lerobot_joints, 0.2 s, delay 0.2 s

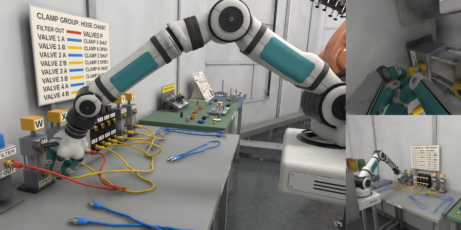R joints -26 49 77 -17 27 100, 762 302 58, 49 9 -87, 44 -88 16, 13, tips 0 -5 144, -20 6 93, 15 21 146, -10 8 148, 12 4 125. Torso joints 670. Base. Camera 159 806 393, 40 -89 -22, -91 -41 1
{"j1.pos": -25.6, "j2.pos": 48.9, "j3.pos": 76.6, "j4.pos": -16.8, "j5.pos": 26.9, "j6.pos": 100.0, "grip.pos": 8, "thumb_x.pos": 0.0, "thumb_y.pos": -4.7, "thumb_z.pos": 143.8, "index_x.pos": -20.0, "index_y.pos": 6.2, "index_z.pos": 93.3, "middle_x.pos": 15.2, "middle_y.pos": 21.3, "middle_z.pos": 146.4, "ring_x.pos": -10.3, "ring_y.pos": 7.8, "ring_z.pos": 147.5, "little_x.pos": 11.8, "little_y.pos": 3.8, "little_z.pos": 124.5, "t1.pos": 670.4, "forward.pos": 0.0, "left.pos": 0.0, "turn_left.pos": 0.0}

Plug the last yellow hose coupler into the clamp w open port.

{"j1.pos": -25.6, "j2.pos": 48.3, "j3.pos": 77.8, "j4.pos": -18.1, "j5.pos": 25.7, "j6.pos": 101.4, "grip.pos": 4, "thumb_x.pos": 0.0, "thumb_y.pos": -3.2, "thumb_z.pos": 141.7, "index_x.pos": -20.0, "index_y.pos": 6.2, "index_z.pos": 93.4, "middle_x.pos": 15.2, "middle_y.pos": 21.4, "middle_z.pos": 146.4, "ring_x.pos": 1.2, "ring_y.pos": 2.2, "ring_z.pos": 143.6, "little_x.pos": 12.3, "little_y.pos": 3.8, "little_z.pos": 124.0, "t1.pos": 670.3, "forward.pos": 0.1, "left.pos": 0.0, "turn_left.pos": 0.0}
